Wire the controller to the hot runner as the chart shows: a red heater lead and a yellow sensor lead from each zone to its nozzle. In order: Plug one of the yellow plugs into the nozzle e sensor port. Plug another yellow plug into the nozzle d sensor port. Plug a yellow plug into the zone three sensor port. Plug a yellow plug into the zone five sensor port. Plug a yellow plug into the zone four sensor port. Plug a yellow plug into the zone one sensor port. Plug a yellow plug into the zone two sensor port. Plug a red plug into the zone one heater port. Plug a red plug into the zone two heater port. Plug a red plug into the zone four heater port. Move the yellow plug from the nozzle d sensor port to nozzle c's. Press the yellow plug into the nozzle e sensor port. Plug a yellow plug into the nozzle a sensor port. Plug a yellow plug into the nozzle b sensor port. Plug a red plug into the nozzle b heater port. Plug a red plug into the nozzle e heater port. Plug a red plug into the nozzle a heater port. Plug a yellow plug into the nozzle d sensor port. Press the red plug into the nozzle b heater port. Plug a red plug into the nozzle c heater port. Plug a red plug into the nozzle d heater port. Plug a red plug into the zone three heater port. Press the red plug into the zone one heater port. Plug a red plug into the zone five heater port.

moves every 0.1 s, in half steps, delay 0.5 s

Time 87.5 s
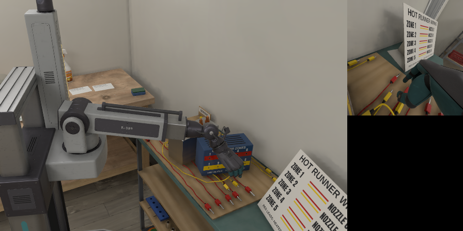C529 R573733547520596519564502423011t515527622i515568623m507536587r491531578l482532570e518682556

R498504499501534503500
R498504499501536503500
R498504499501536503500
R497506501501534503500
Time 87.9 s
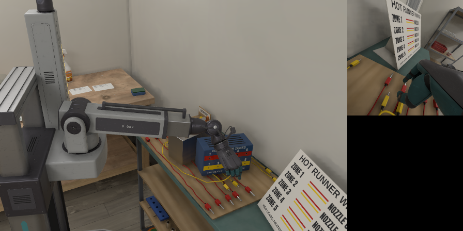C529 R573733545523597510540500408011t515527622i515568623m507536587r491531578l482532570e522683562

R497506501501534506500
R498506499501536506500
R498506499502536504500
R497508501501534503500
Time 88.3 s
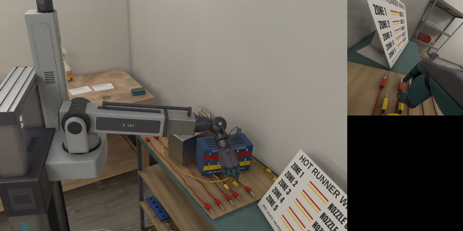C529 R572734545523597504514501401011t515527622i515568623m507536587r491531578l482532570e528683567

R496508502501536503500
R496508502502536504500
R496510502502534504500
R496510502502534504500
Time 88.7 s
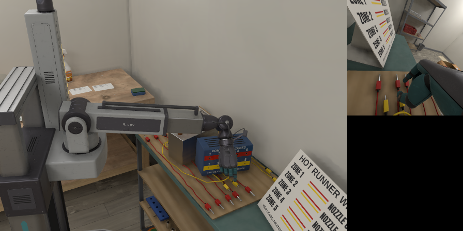C529 R571735545522598499487502401011t515527622i515568623m507536587r491531578l482532570e536684570

R495510504502534504500
R495510504502536504500
R493510503499536504500
R492512504499536504500
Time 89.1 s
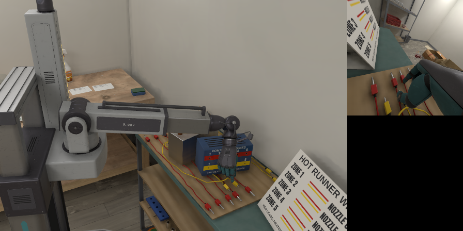C529 R570737545519598494461502408011t515527622i515568623m507536587r491531578l482532570e543685572

R493512507502536504500
R493512507503534502500
R492510509502532504500
R493508507502526504500
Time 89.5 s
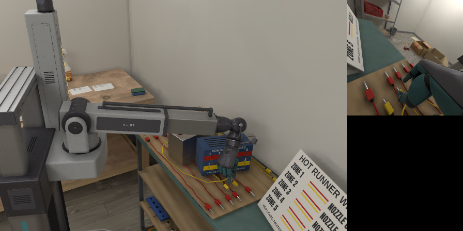C529 R568739546515598491438502422011t515527622i515568623m507536587r491531578l482532570e551687572

R497506505502520501500
hold
hold
R501500498
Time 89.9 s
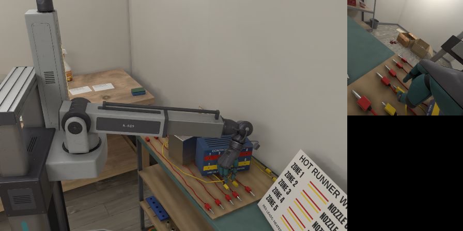C529 R566741547510599488419501441011t515527622i515568623m507536587r491531578l482532570e557689570

hold
R501502498
R501506498
R499512497500502500500
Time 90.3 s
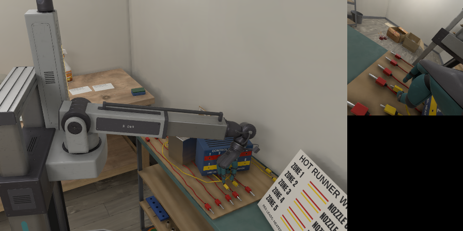C529 R565743549507599487411500454011t515527622i515568623m507536587r491531578l482532570e560690569

R499518497
R498522499
R498526499500502500500
R499524497
R499520497
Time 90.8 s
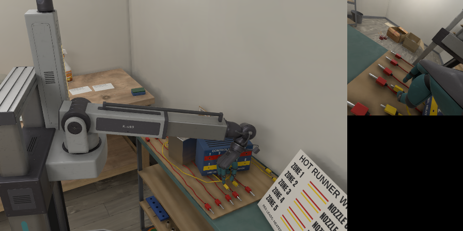C529 R565743549507599488411500454011t515527622i515568623m507536587r491531578l482532570e560691569

R499512497
hold
R500502500
hold
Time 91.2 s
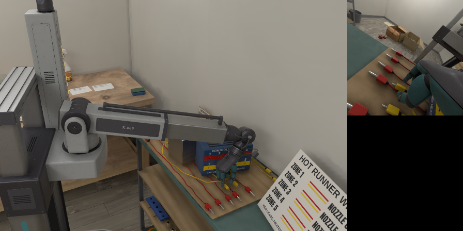C529 R564749548507599487410500456011t515527622i515568623m507536587r491531578l482532570e560695568

hold
R501500498t500502500i500498500
Rt500505500i500495500
Rt500505500
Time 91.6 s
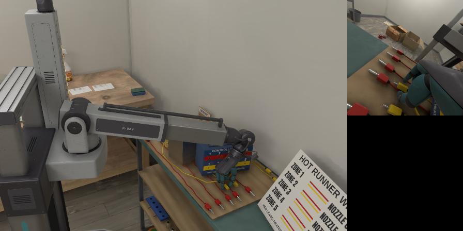C529 R564751548507599487410500456011t515527622i515568623m507536587r491531578l482532570e560697568

Rt500505500i501495500
Rt500505500i501495499
Rt500505500i501495499
Rt501508497i501492498m500500499r500500499
Rt503525489i504476492m500499497r500499496l501499497
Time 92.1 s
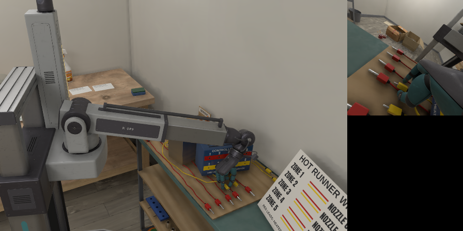C529 R564751548507599487410501456006t515529622i515565623m507536587r491531578l482532570e560697568

Rt506538477i508462481m500498496l501499496
Rt506537477i508462480m500498496r500499496l502499496
Rt505531483i507469484m500498496r500499496l502499496
Ri506469483m500498496r500499496l501500496
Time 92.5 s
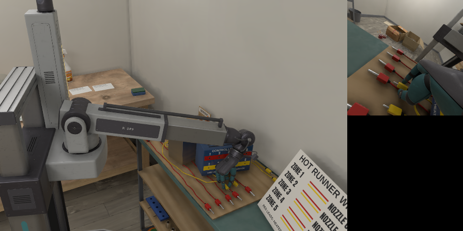C529 R564751548507599487410500456002t515532623i516562622m507536587r491531578l482532570e560697568

Rt505530482i507468482m500498496r500499496l501499496
Rt505531481i507467481m500499496r500499496l501500496
Rt505532480i507466480m500499496r500499496
Rt505533480i507465480m500499496r500499496l500500498
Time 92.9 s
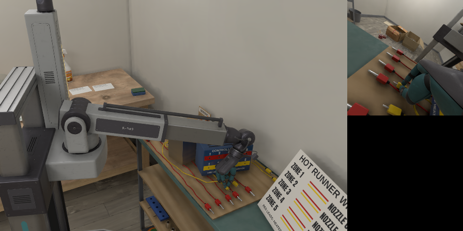C529 R564751548507599487410501456000t516541619i517555621m507535583r492530575l483531566e560697568

Rt505533479i508464479m500499496r500499496l500500498
Rt505534478i508463478m500499496r500500496
Rt505535477i508462476m500499496l500500499
Rm501499496r500500497l500500499
hold
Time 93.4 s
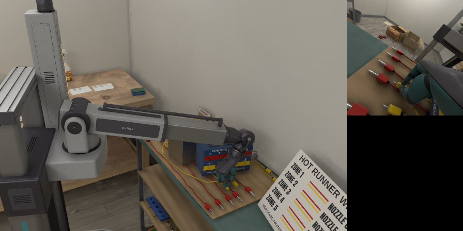C529 R564751548507599487410501456000t516541620i517555621m506533579r492529569l484531560e560697568

Rm500500497r500500497
hold
R501502498
R501500498
R501496498
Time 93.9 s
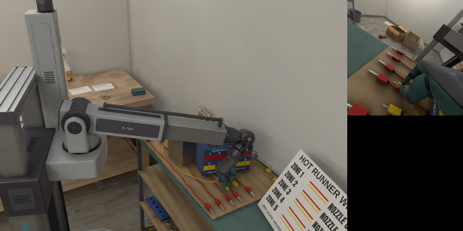C529 R564751548507599487410501456000t516541620i517555621m507532573r492528566l483531557e560697568

R501492496
R502492494
R504494493
R506498494
R504500493
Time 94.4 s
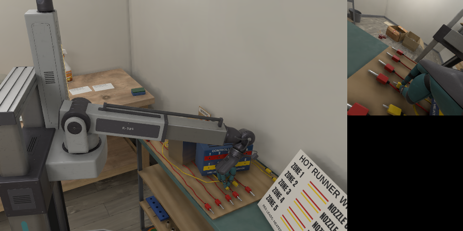C529 R564750548507599487410501456000t516541620i517555621m507532571r492528564l483531557e560697568

R506500492
R506500492
R506500492
R504500493t510536475i507470480
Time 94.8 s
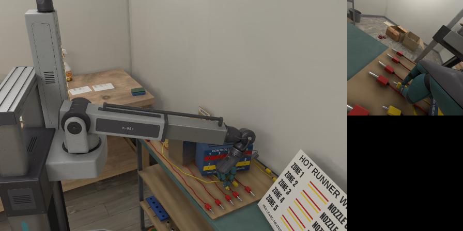C529 R564749547507599488410500456000t516541620i517555621m507532570r492528564l483531557e560696567

R506500492
R506502492
R506502492
R504502491
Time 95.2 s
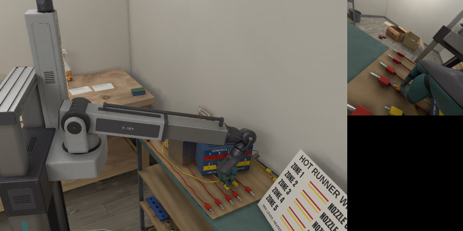C529 R565749547507599488410500456000t512540620i518549619m507532570r492528564l483531557e561696566

R507502490
R501500498500500500500
hold
Rt513535478i506475479
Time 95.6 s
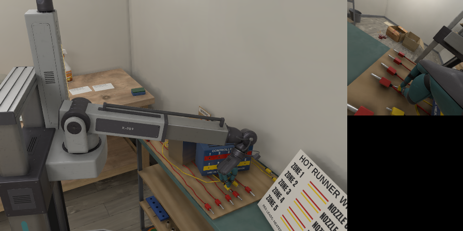C529 R566749546507599488410500456000t510540620i518548619m507532570r492528564l483531557e561696566

Rt509526486i504483485
Rt509525487i504484486
Rt508517493i501494496r500501499
Rt509522489i502492494m501499501l501500502
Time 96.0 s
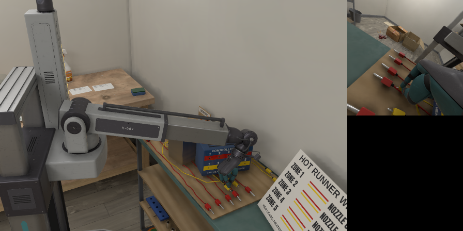C529 R566749545507599488410500456000t509549616i520539615m507532570r492528564l483531557e561695565

Rt509528482i503486488
Rt509530480i504484486m502499499l501500501
Rm501499499
R499492504t508517490i501494495m501499501r499500502l500500502
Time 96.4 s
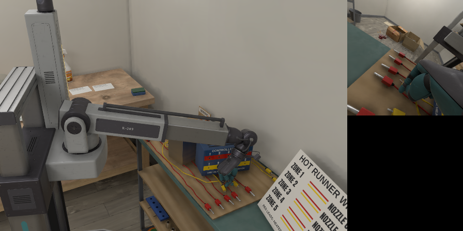C529 R566749545507599488410500456000t511554615i521531610m506533571r492528564l483531557e561695565

R497482508t505493502i497516508m501499507r499499505l500501509
R495480511t504474507i494534512m501502513r499501510l500501508
R495484514t502472507i494535511m501502513r500501506l499502510
R496490509t501475507r500501504
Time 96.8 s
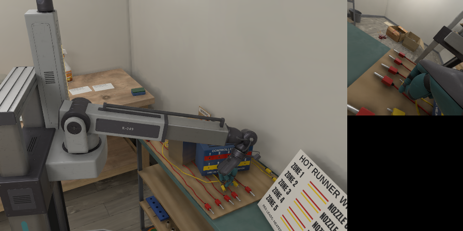C529 R566749545507599488410500456000t511555615i521531610m505534572r492529564l483531557e561695565

Rt505476508m501500510r500501503l500501505
Rm500501505r500501503
hold
Rm500501503
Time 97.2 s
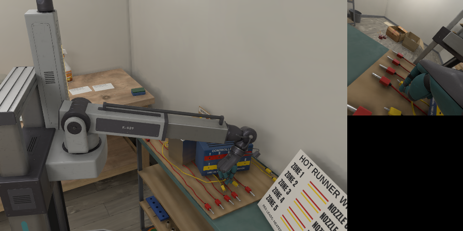C529 R565746547507599488410501456000t512552615i520536613m505534572r492529571l483531563e560693567

Rl500500501
hold
Rr499500500
R501500498500502500500t500501500i500503500
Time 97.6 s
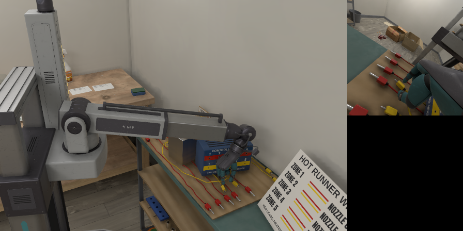C529 R564745548507599488410500456009t514528622i515568622m506535584r492531577l482532569e560692568

R497504498497508498500i500499500
R489508495495514497500t501509498i501494500m500500499r500500499l501500499
R486510493494516494500t500501500i500503500r500501500l501500500
R487510494494516494500t500499500i500501500
R492508497496510495500i500501500
Ri500498500
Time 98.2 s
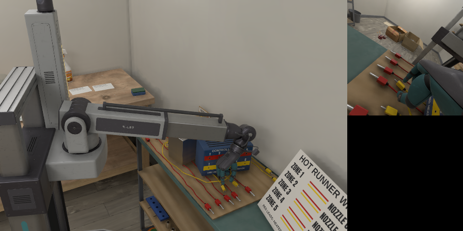C529 R564745548507599488410500456011t515527622i515569623m506536587r491531578l481532570e560692568

hold
hold
R501510498
R501518498
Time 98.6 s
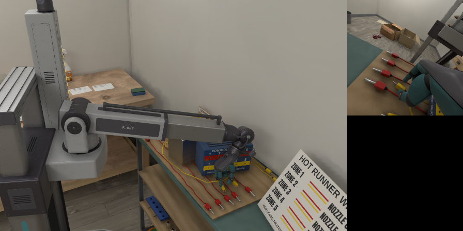C529 R562746547509598482406503467008t515530622i515569623m506536586r491532578l482532570e558693566

R501522498
R501520498
R500512500
R500504500
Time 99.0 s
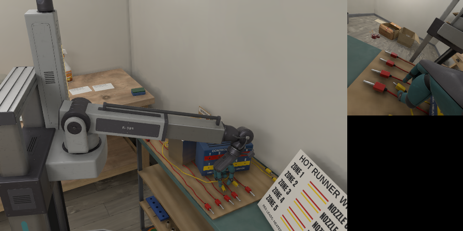C529 R561747547510598482405503468009t515528622i515568623m506536586r491532578l482532570e557694566

hold
hold
hold
Rt500502501i500496500
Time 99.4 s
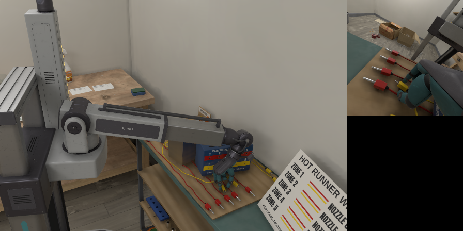C529 R561751546510598482405503468009t515528622i515568623m506536586r491532578l482532570e557697566

Rt500504500i501494499
hold
Rt500506500
Ri500502501
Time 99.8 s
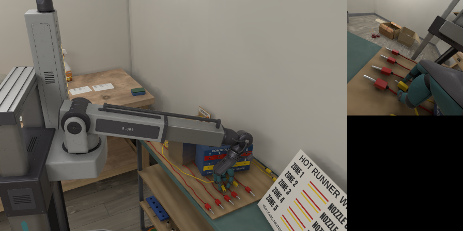C529 R561751547510598482405504468009t515528622i515568623m506536586r491532578l482532570e557698566

Rt499503500i499503501
Rt500501499i500502500
Ri500498500
Ri500498500
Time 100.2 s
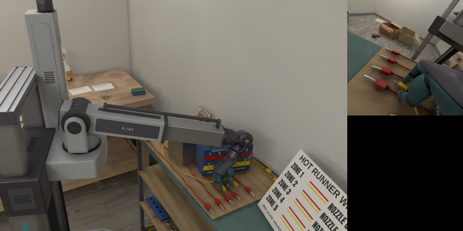C529 R561751547510598482405504468006t515529622i516563622m506536586r491532578l482532570e557698566

Ri499500500
Ri500499500
Ri501496499
hold
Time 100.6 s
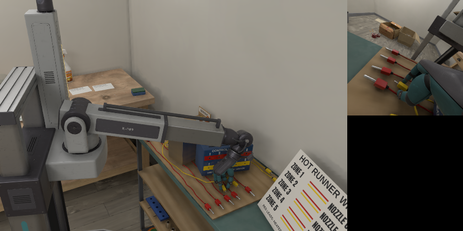C529 R561751547510598482405504468006t515529623i516564623m506536586r491532578l482532570e557697566

hold
Ri499504501
Ri499505501
hold
